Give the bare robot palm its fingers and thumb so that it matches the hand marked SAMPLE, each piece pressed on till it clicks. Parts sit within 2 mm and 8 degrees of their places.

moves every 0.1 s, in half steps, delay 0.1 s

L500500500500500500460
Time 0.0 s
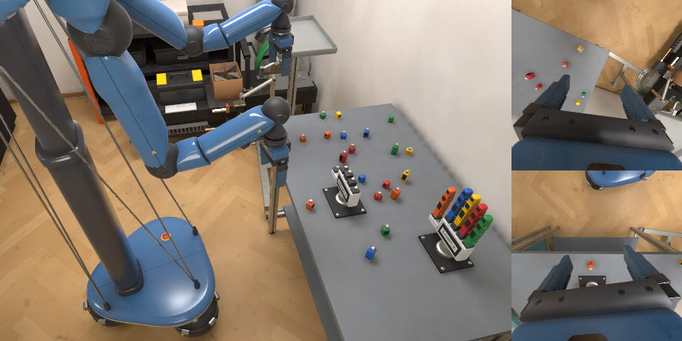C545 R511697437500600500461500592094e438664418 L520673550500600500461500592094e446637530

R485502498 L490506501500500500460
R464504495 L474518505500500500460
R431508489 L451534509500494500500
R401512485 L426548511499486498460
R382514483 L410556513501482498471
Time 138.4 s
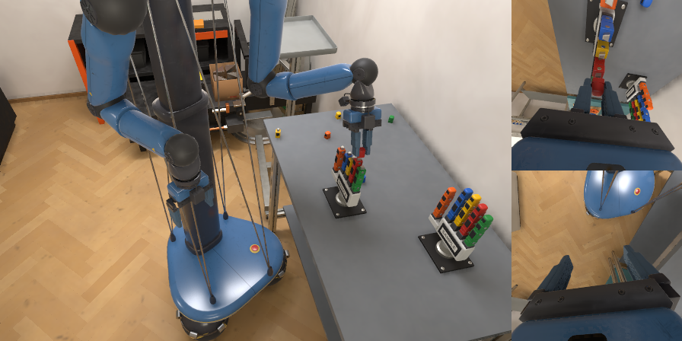C545 R456695398500600500573500568094e397642452 L575681441508591460598500520023e503655498

L504510499
L499508502
L497508503
L499506496
L500502494
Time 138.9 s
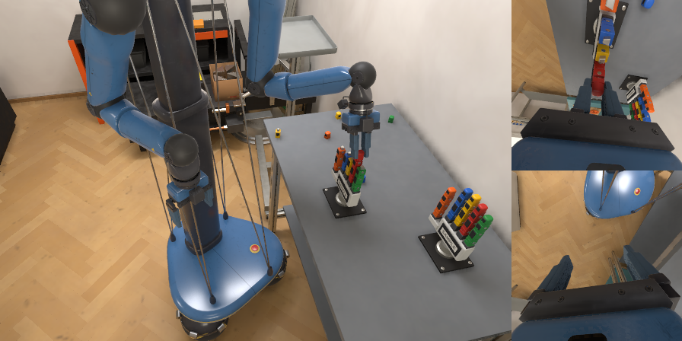C545 R456696398500600500573500568094e397642452 L575683441509591460598500521023e502655498

L501506498
L502510499
L502508499
hold
hold
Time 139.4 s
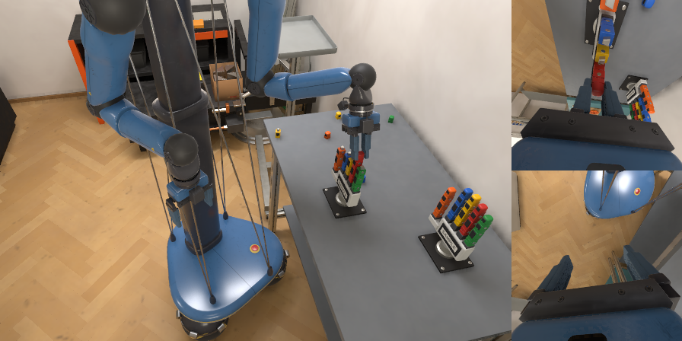C545 R456695399500600500573500568094e397642452 L575684441509591460598499521023e502655498

hold
L501514498
L501520496
hold
hold
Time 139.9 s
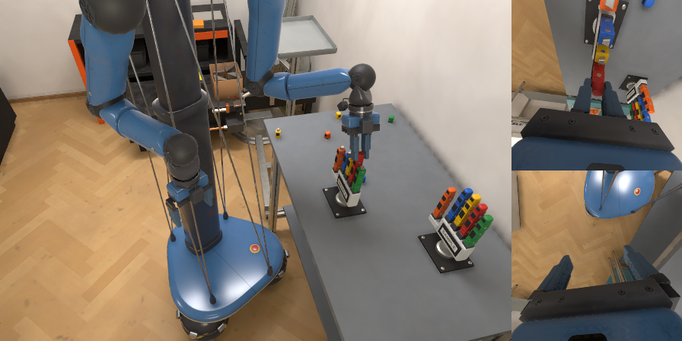C545 R456695399500600500573500568094e397642452 L575684441510591460598499521023e502655498

L499506498
L500496500
L500494500
hold
hold
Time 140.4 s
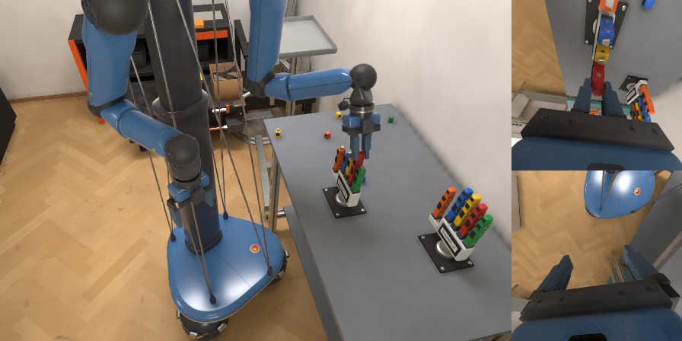C545 R457695398500600500573500568094e397642452 L576684441509591460598500521022e502655498

L498494501500500500520
hold
hold
hold
hold
